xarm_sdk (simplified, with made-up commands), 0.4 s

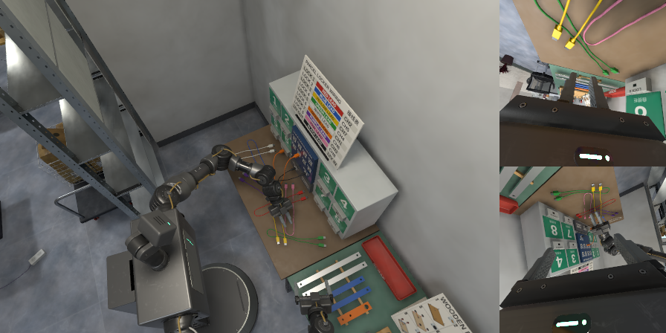R 540 -171 319, 18 80 -57, -98 22 0, 110. L 555 166 115, 16 -65 -74, 97 24 0, 25. Base. Camera 378 -339 1643, 5 50 -86, 96 -26 -10
right.set_servo_cartesian([540.4, -171.2, 319.4, 179.9, 55.0, -102.9])
right.set_gripper_position(850)
left.set_servo_cartesian([555.0, 165.9, 115.5, 179.9, 42.1, 103.8])
left.set_gripper_position(190)
base.move(0.0, 0.0, 0.0)

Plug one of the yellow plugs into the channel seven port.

right.set_servo_cartesian([540.5, -171.4, 319.3, 179.8, 55.1, -102.9])
left.set_servo_cartesian([541.3, 135.9, 90.3, 179.9, 42.2, 87.2])
base.move(0.1, 0.0, 0.0)
